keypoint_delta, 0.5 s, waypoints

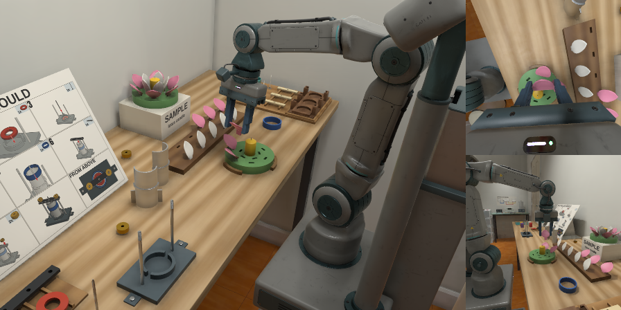R 45 529 1005, -9 99 -12, -80 0 59, 44. Camera 649, 3 52 85, 100 -6 0

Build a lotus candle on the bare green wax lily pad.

R531507473526498518511499456
